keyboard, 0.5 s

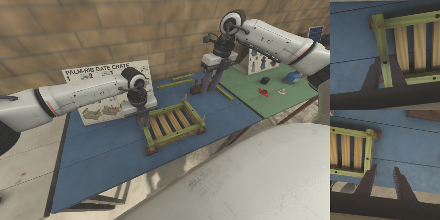R 211 334 433, 0 100 0, 92 0 38, 42. L -97 450 297, 0 100 0, 92 0 39, 21. Base. Camera 1332, 0 75 67, 100 0 0

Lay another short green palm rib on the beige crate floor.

L> d1 f7 z21
